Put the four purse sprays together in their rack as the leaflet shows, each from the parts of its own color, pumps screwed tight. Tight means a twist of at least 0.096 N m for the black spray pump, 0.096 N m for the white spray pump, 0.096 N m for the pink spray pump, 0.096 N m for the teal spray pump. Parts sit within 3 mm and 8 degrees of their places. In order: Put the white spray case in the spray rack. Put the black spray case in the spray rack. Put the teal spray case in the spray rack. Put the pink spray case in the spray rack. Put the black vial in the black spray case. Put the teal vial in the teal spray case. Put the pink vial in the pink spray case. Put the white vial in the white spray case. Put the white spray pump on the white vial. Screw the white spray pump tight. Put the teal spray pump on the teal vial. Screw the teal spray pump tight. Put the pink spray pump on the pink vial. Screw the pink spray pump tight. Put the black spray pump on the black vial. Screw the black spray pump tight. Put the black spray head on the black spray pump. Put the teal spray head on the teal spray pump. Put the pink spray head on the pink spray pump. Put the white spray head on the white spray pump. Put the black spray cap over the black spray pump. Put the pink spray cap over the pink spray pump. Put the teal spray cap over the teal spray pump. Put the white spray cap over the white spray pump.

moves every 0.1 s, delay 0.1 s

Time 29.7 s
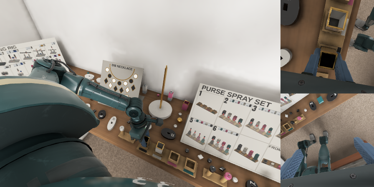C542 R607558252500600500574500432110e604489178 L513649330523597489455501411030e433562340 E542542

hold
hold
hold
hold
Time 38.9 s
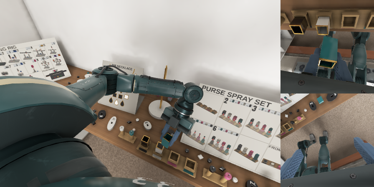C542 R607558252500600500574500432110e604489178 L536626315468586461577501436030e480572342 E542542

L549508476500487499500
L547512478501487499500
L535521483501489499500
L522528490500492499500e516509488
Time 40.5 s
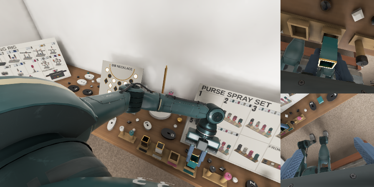C542 R607558252500600500574500432110e604489178 L558644304478587455590500456030e497581331 E542542

L500509500
L500511500
L500511499
L500507499
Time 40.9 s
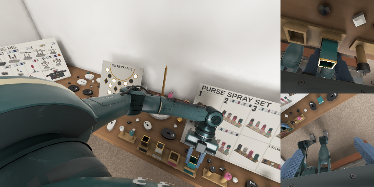C542 R607558252500600500574500432110e604489178 L558648304478587456590500455030e497582330 E542542

L500503499
hold
hold
L500502499500500500516
hold
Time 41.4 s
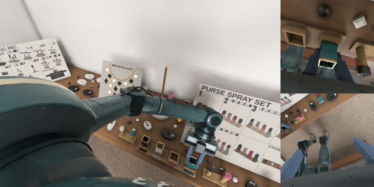C542 R607558252500600500574500432110e604489178 L558648304478587456590500455031e497582330 E542542

hold
hold
hold
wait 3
L500484501
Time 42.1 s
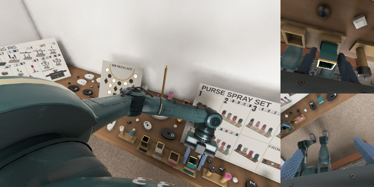C542 R607558252500600500574500432110e604489178 L558649304478587456590500455046e497582330 E542542

L500467501
L496458504504502498500
L490455509507504497505
L484459521510506496500e480474521
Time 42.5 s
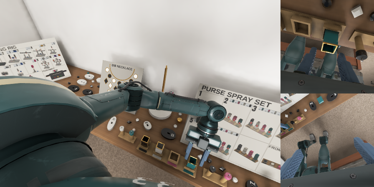C542 R607558252500600500574500432110e604489178 L556634305479589460589500453046e493576336 E542542

L480465532512508495500
L483470540512508494500
L488472545513508494500
L494473548513508495500
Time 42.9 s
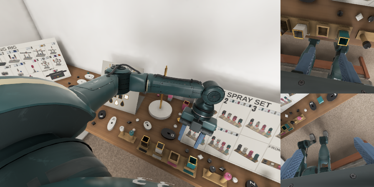C542 R607559252500600500574500432110e604489178 L549619320484596479583502444051e483565344 E542542

L499474549513509495500
L503475550513508494500
L507476551513508494500
L510476551513508494500
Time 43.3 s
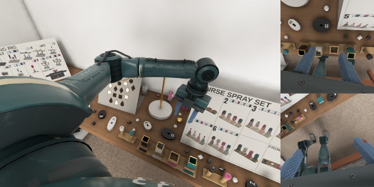C542 R607559252500600500574500432110e604489178 L549609338490599497577506436051e479559346 E542542

L511477550513508494500e498483503
L513478550513508494500e500482503
L515479550513508494500
L517481550514508494500
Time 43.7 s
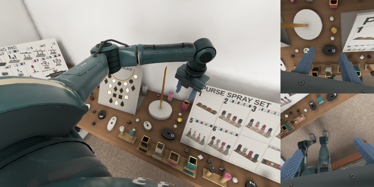C542 R607559252500600500574500432110e604489178 L554599361500599517569512429051e479551348 E542542

L519482551514508493500
L520488550513508494500
L521494549513508494500
L517509537510506495500
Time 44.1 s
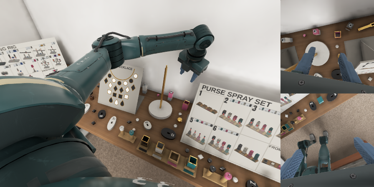C542 R607558252500600500574500432110e604489178 L562591383512593535562521424051e482547348 E542542

L512522523505504495500
L506525514502501494500e498510499
L501523509500499493500
L500522505498497492500
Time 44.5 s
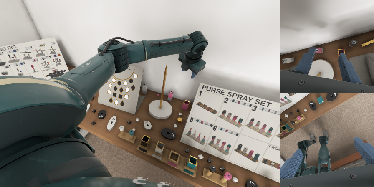C542 R607558252500600500574500432110e604489178 L567598395521588543559523423051e484551347 E542542

L502522503497496492500
L504522503498497494500
L505521502500498495500
L507520501502499496500
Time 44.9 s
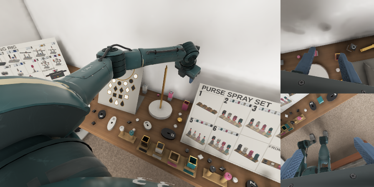C542 R607558252500600500574500432110e604489178 L568607397528587541565514425051e483556346 E542542

L508520499503501497500
L508520498502503497500
L506520497501505497500
L504519494500505498500
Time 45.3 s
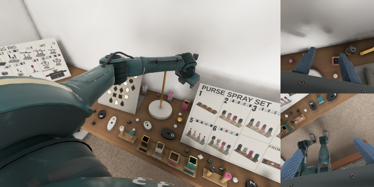C542 R607558252500600500574500432110e604489178 L571616397533584543565513425051e484561345 E542542

L503520490499505498500
L503520489498504499500
L503520490496503500500
L503519489495504500500
